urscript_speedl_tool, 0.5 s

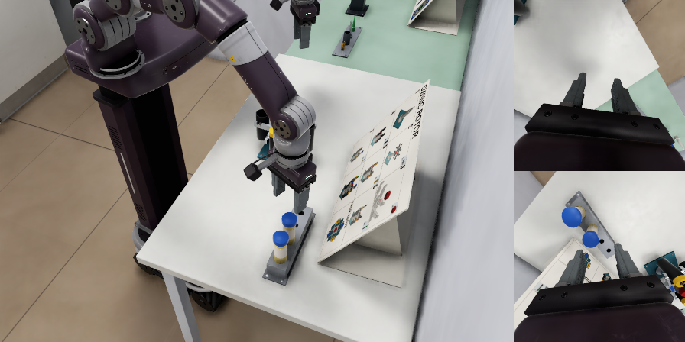R 49 753 632, 0 100 1, -66 -1 75, 54. L 114 737 1245, 0 100 0, -24 0 97, 47. Base. Camera 920, -2 73 69, 100 3 0

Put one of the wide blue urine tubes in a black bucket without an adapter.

speedl(in_tool([0.026, -0.025, 0.025, 0.00, 0.00, -0.01]), a=5) # right
rq_move(110) # right
speedl(in_tool([0.000, 0.000, 0.000, 0.00, 0.00, 0.00]), a=5) # left
rq_move(127) # left
set_base([0.000, 0.000, 0.000])
